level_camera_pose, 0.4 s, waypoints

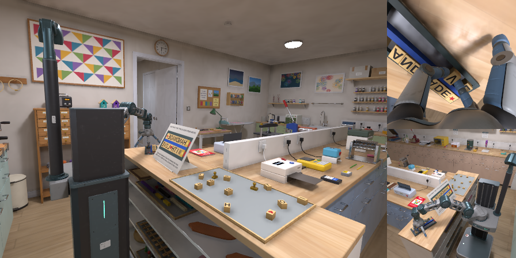R -395 382 1701, 5 100 1, -27 0 96, 20, tips 0 -19 157, 113 0 146, 0 20 158, -114 0 146. Base. Camera 417, 0 13 99, 100 -3 0
R401595675505600501473500596020t500500500i500500500m500500500r500500500 B500500500

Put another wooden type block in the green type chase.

R401597676500600500473500596005t500503499i501500499m500495497
